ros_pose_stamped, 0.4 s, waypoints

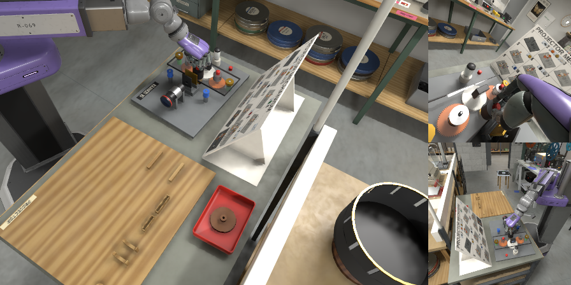R 366 593 94, 0 0 -100, 72 70 0, 10, tips 15 35 121, 24 59 122, 6 59 122, -9 30 74, -18 32 66. Base. Camera 1033 111 842, -42 37 -83, 59 80 6
pose: {position: {x: 0.3659, y: 0.5925, z: 0.0939}, orientation: {x: 0.390, y: 0.921, z: -0.001, w: 0.000}}
gripper: {position: 0.0096}
thumb: {thumb_x: 0.0148, thumb_y: 0.0346, thumb_z: 0.1214}
index: {index_x: 0.0240, index_y: 0.0590, index_z: 0.1222}
middle: {middle_x: 0.0064, middle_y: 0.0594, middle_z: 0.1224}
ring: {ring_x: -0.0087, ring_y: 0.0305, ring_z: 0.0738}
little: {little_x: -0.0175, little_y: 0.0315, little_z: 0.0655}
base: {forward: 0.0000, left: 0.0000, turn_left: 0.000}

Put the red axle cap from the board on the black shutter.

pose: {position: {x: 0.3658, y: 0.5924, z: 0.0932}, orientation: {x: 0.390, y: 0.921, z: -0.001, w: 0.000}}
gripper: {position: 0.0052}
thumb: {thumb_x: 0.0155, thumb_y: 0.0377, thumb_z: 0.1210}
index: {index_x: 0.0232, index_y: 0.0590, index_z: 0.1222}
middle: {middle_x: 0.0064, middle_y: 0.0595, middle_z: 0.1217}
ring: {ring_x: -0.0086, ring_y: 0.0305, ring_z: 0.0729}
little: {little_x: -0.0170, little_y: 0.0318, little_z: 0.0667}
base: {forward: 0.0001, left: 0.0000, turn_left: 0.000}
